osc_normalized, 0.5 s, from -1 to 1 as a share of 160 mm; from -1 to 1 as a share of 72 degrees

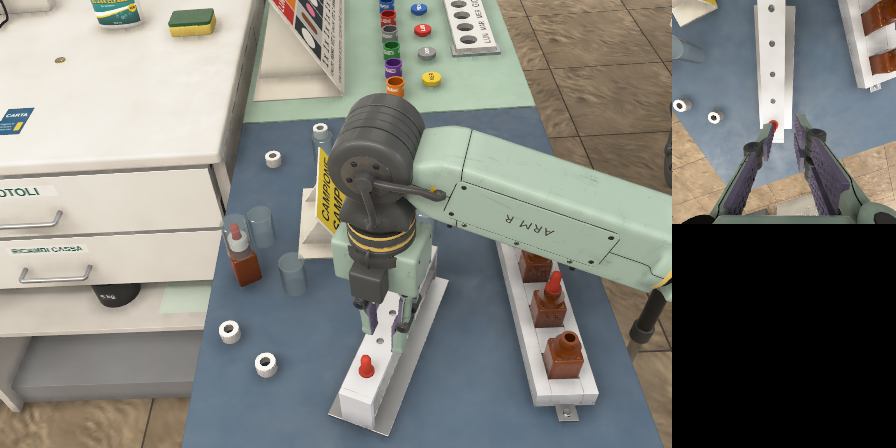R 683 241 151, -1 -1 -100, -92 40 1, 26. Base. Camera 697 639 715, 5 -70 -71, -100 1 -8

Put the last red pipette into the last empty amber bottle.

[0.128, 0.057, -0.156, 0.000, 0.000, 0.000, 0.57, 0.000, 0.000, 0.000]
